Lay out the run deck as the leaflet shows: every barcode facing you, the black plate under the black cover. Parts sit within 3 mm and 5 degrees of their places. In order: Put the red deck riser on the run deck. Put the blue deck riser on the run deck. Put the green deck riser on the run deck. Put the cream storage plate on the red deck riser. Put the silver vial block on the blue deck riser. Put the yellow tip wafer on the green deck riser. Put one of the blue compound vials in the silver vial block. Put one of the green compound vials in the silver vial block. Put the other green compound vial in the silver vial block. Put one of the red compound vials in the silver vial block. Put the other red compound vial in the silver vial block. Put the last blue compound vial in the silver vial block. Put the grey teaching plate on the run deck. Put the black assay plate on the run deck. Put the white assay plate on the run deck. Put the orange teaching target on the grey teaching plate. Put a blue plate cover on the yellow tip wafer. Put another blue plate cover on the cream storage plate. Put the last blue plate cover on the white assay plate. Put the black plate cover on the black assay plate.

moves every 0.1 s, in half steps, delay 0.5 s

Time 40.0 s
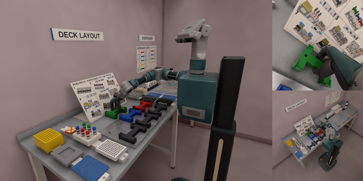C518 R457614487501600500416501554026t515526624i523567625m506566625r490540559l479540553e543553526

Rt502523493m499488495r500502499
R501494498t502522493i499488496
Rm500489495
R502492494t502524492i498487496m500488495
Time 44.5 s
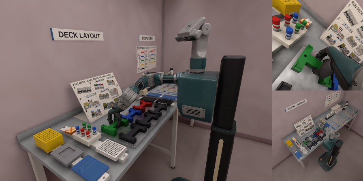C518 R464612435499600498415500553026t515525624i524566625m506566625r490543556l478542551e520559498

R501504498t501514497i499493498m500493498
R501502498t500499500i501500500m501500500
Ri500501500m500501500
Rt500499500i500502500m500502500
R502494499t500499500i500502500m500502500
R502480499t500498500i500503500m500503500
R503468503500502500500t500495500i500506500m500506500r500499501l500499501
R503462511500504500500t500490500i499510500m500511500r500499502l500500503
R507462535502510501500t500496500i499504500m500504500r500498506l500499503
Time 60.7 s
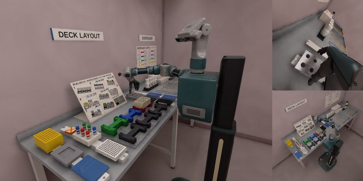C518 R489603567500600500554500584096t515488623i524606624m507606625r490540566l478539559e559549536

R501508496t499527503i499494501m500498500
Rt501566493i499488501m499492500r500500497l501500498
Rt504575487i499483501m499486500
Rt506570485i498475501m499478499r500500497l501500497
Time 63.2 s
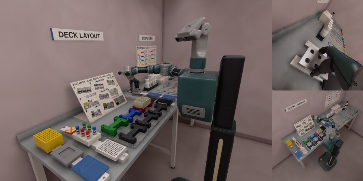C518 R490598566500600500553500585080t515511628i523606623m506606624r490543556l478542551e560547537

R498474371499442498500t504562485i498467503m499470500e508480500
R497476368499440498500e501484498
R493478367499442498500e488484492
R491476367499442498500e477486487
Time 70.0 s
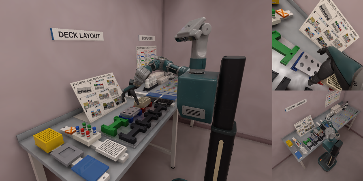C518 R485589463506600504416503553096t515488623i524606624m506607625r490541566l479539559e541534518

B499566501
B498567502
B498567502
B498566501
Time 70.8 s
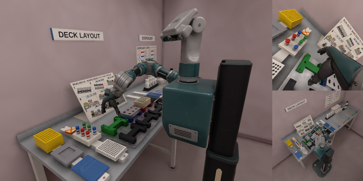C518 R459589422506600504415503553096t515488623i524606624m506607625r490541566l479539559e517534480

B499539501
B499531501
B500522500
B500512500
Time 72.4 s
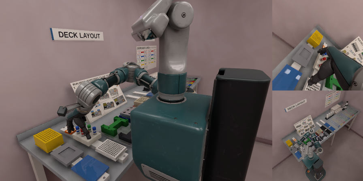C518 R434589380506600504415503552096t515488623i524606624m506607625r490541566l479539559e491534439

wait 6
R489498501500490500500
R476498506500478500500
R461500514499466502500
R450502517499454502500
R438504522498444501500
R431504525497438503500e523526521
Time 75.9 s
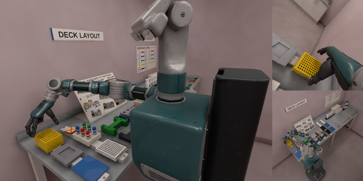C518 R384593399500600500447500415096t515488623i524606624m506607625r490541566l479539559e475554425

hold
R502514499
R502528499501502498500
R502538501
R501542498t500507501i500494501m500496500
R501538498t500513501i500488501m500490500
R501526498t500515501i500486501m500487501
R502516499t500511500i500488500m500487500
Rt500502500i500499500m500494500e497500497
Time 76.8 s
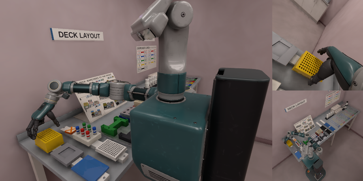C518 R384598399500600500446501416096t515488623i524606624m506607625r490541566l479539559e475557425

R501504498t500503500i500499500m501500500
Rt501515501i499494501m500496500r500500499l500500499
Rt501526500i499488501m500490500r500500497l500500497
Rt502533497i499483500m499485499
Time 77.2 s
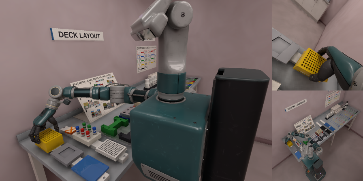C518 R384605400500600500446500416077t515501624i524593625m506594625r490541566l479539559e475561425

R501500496r500500497l501500497
Rr500500497
Rt501531497l501501498
R501498496r500500497l500500498
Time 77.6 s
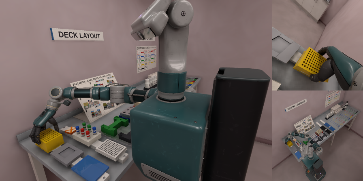C518 R384605400500600500446501416076t515502624i524593625m506593625r490541565l479539559e475560425

R501488496
R501474496i499484500m500486499r500501497l500500498
R503458497
R503452497
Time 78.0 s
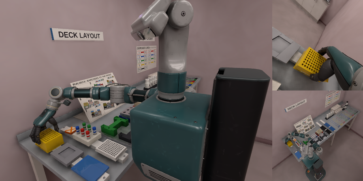C518 R384605400500600500446501416074t515503624i524592625m506593625r490540561l479540555e475560425

R503458497t502530497r500501499l500501499
R501470496
R501486496
R501494498r499501499l500501499
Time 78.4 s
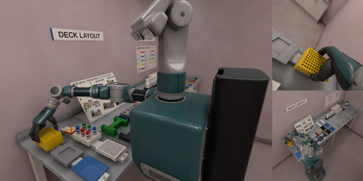C518 R384601400500600500446501416074t515503624i524592625m506593625r490541558l479540553e475558425

R501498498
hold
R501496496
R505478497500502500500t502529498i499485501m499487499e501486502
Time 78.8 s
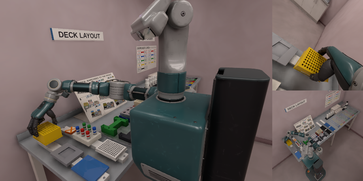C518 R384594400500600500446500416074t515503624i524592625m506593625r490542557l478541552e475555425

R512458501500506500500e511478513
R538440514500520500500e541472547
R563434526500536500500t502530497i499484500m500486499e576468579
R589454537500548500500e603476592
R602476538499554502500e621482589
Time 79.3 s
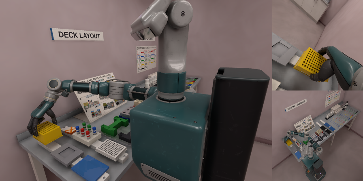C518 R384594400501600500446500416074t515503624i524592625m506593625r489543556l478542551e475554425

R609500540500560500500e628490577
R611504543501562498500e629486560
R615508544499562498500e623484544
R616508544499564498500
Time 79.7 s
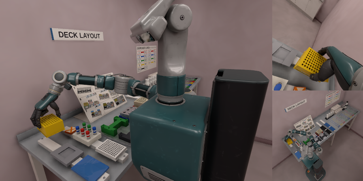C518 R393581404500600500430500428074t515503624i523592626m506593625r489543556l478542551e490547440

R616504544501564498500
R616506544501564498500
R615508544499564498500
R611514543499564498500
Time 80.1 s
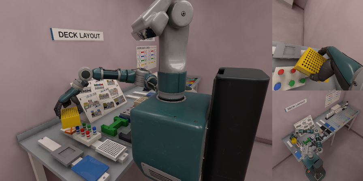C518 R414581413500600501408500460074t515503624i523592625m506593625r489543556l478542551e511545452

R598528537501556498500
R581540530501548498500
R553544519501532496500
R525538509501514496500
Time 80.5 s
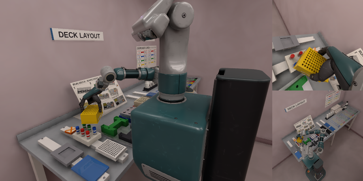C518 R442583425500600500401500514074t515503624i524592625m506593625r489543556l478542551e544544458

R508524500
R502508499
hold
hold
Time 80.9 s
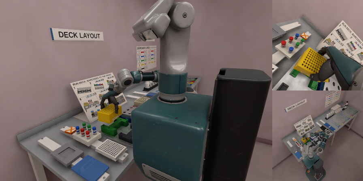C518 R461588433499600499412500548074t515503624i524592625m506593625r489543556l478542551e557547457

R501508496
R501516496499500502500
R501518498
R500514500e507496498
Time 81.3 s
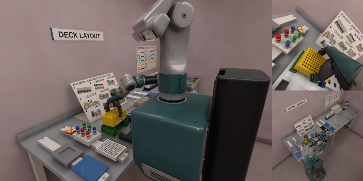C518 R464594434501600500415501553074t515503624i524592625m506593625r489543556l478542551e560549457

R501512498e504496499
R499508498
R501506498
R501504498
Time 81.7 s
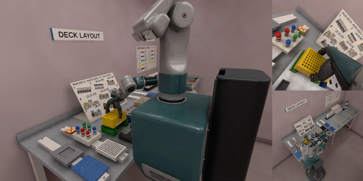C518 R464597434500600499415500553074t515503624i524592625m506593625r489543556l478542551e560550457

hold
hold
R499502498
hold
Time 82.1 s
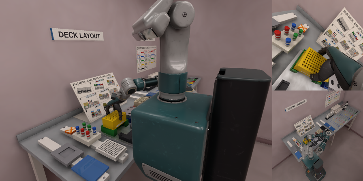C518 R464599434500600499415501553074t515503624i524592625m506593625r489543556l478542551e560550457

hold
R501500496t501523499i500489500m500490499
Rt500508500i500496500m500497500
Rt500499500i500501500m500501500
R501496496t500499500m500501500
R501486498t500498500i500501500m500501500
R501474498t500498500i500502500m500502500
R499464498t500494500i500505500m500505500r500499501l500499501
R499460498t500490499i500510499m500510500r501497503
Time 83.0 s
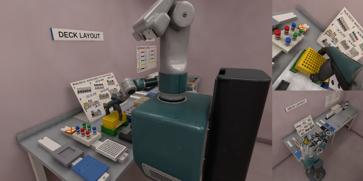C518 R464599434500600499415500553076t515502624i524593625m506593625r489543556l478542551e560550457

R501462498502500501500t500489499m500510500r500498506l501498505
R503468497i500505499m500506500l501499503
R501482496t501498500i500502500r500500503l501498504
Rr500500502l501499503
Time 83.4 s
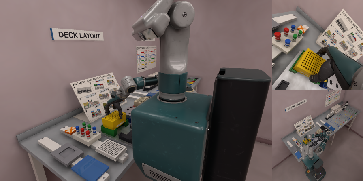C518 R464596434500600499415500553082t515499624i524596625m506596625r489543556l478542551e560549457

Rr500500502
Rr500500502l500500502
Rr500500502
R501498496i499500500m500493500
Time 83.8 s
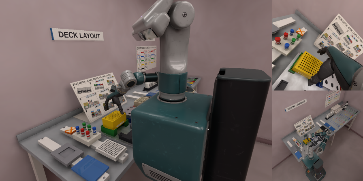C518 R464588434500600500416500553096t515487623i524605624m506606625r490540562l478540555e560547457

Ri496500500m499474495
Ri493500500m499445473
Ri493500500m500449455r500500501l500500501
Rm503472462
Rm501493480
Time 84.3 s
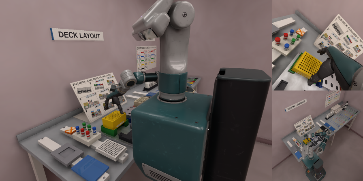C518 R464588434500600500415500553096t516488623i524606624m506606625r490540565l479539559e560547457

Rm500498493
Rm500499495
R499500496t500502501i500499500
R493498488500494500500t500504501i500496501m500500497
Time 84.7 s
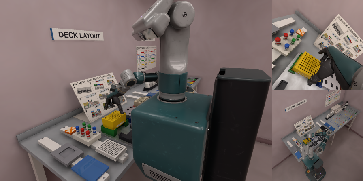C518 R464588434500600500415500553073t515488623i516606624m506547589r490540566l478538559e560547457

R485498479500484500500t500502500i500498500m500500499
R474498468500474500500t499506501i499498500
R466496458500466500500t500506502
R458494449500460500500t500514503i500492501m500500498r500501498l501501498
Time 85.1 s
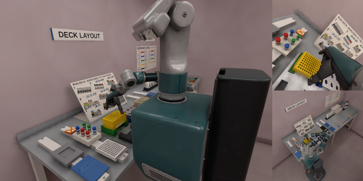C518 R464588434500600500415500553070t515488623i515603625m506543575r490540566l478539560e560547457

R453496444500456500500t500502500i500503499m500500501r500501500l501501500e455488504
R452498441500454500500t500503499i500501498m500500501r500500501
R452496439499454502500t500504498i500502497l500500501
R455500444499456502500t500507499
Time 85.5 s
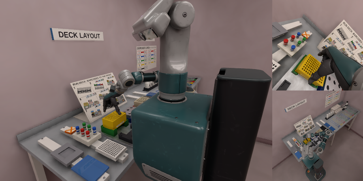C518 R458588428500600500407500537059t515494625i515594627m506543574r490540566l478539560e555547458

R459504452500462500500t500509499i500494499
R471506463500472500500t500511500i500489500
R482508474499480502500t500511500i500487500
R492504485499490502500t500502500i500495500
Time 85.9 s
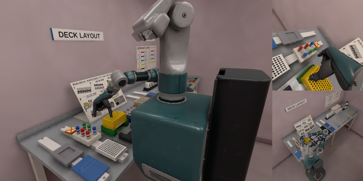C518 R448587416500600500400500504049t515502625i515590626m506543574r490540566l479539559e543545458

Rt500508499i500492499m500500498r500500498l500500499
Rt500499500i500498500m500500499r500500499l501500500
Rt500503500i500497500m500500501
Rt500504500i500495500m500500501
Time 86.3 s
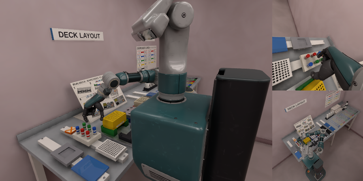C518 R441589408501600500402501483034t515513624i515581625m506543574r490540566l479539559e535545458

R501502498t500501500i500499500r500500501
R501512498t500505499i500496499
R500524500t499500500i500502500
R501536498
R501542496t500498501
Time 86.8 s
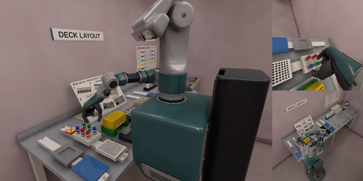C518 R441589408500600500402500480025t515518624i515574625m506543574r490540566l479539559e534546458

R503536497
R503524497t500503500i499498500e506506502
R502514499t500506500i499496500e501500498
R501508498t500506500i500496500
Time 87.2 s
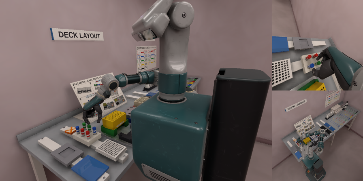C518 R441593408500600500402500480021t515521624i515572625m506543574r490540566l479539559e534548458

Rt500505500i500496500
Rt500505500i500496500
Rt500505500i500496500
Rt500505500i500495500
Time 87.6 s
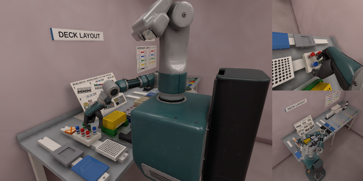C518 R441600408500600500402500480021t515522625i515573625m506543574r490540566l479539559e534550458

Rt500504500i500495500
Rt500505500i500495500
Rt500505500i501495500
R501496498t500502499i500497499
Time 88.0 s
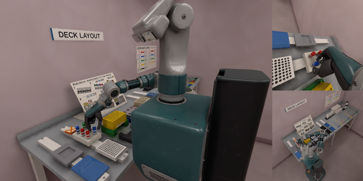C518 R441600408500600500402500480013t515528625i515569625m506543574r490540566l479539559e534550458

R501486498t501507497i501492497m500500498r500500498l500500499
R501474498t501513495i502487495m500500497r500500497l500500497
R501462498t501515495i502487496m500500497r500500497
R501456498m500500497r500500497l501500497
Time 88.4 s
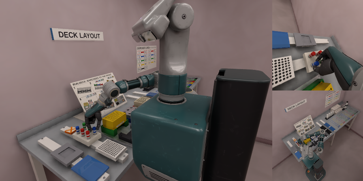C518 R441600408500600500402500480005t515533625i515563626m506543574r490540566l479539559e534550458

R499462498m500500497r500500497
R499472496t502513496m500500497r500500497l500500498
R499486496m500500497r500500497l500500498
Rt502511497i502490497m500500497l500500498
